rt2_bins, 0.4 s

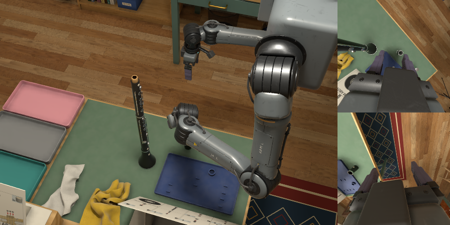R 386 -219 210, 0 0 -100, 0 -100 0, 94. L 352 96 249, 29 -37 -88, -80 -60 -1, 52. Base. Camera 53 967 1592, 21 -55 -81, -95 -31 -4

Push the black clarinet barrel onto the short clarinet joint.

0 128 128 128 128 128 128 0 117 110 83 161 153 89 114 128 128 128
